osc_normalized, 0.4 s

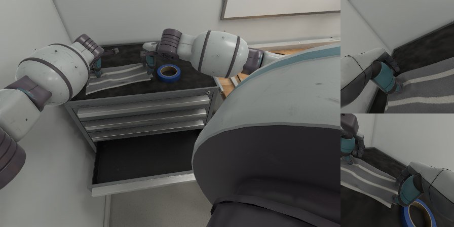R 621 -578 1000, 27 3 -96, 81 -55 20, 31, tips 22 32 153, 30 83 155, 6 83 154. L 823 -425 988, 22 -7 -97, -91 35 -23, 42, tips 21 -27 153, 30 -89 155, 6 -89 154. Camera 105 -61 1518, 38 -52 -77, -80 -60 0

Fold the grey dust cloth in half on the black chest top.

[-0.058, 0.053, -0.014, 0.159, -0.026, -0.270, 0.89, 0.014, 0.111, -0.032, 0.000, -0.080, -0.026, 0.000, -0.039, -0.015, -0.001, 0.000, 0.000, 0.000, 0.000, 0.000, 0.26, 0.000, 0.000, 0.000, 0.000, 0.000, 0.000, 0.000, 0.000, 0.000]
